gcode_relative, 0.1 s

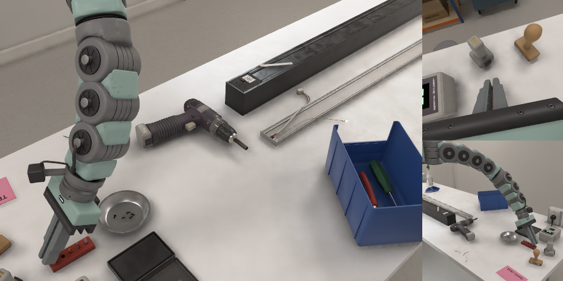R 757 -163 40, 35 -43 -83, -77 -64 1, 5. Base. Camera 1203 145 747, -74 -2 -68, -4 100 1

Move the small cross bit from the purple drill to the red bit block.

G91 G1 X-1.5 Y1.3 Z-0.8 A-2.8 B-2.8 C0.1 S0.0
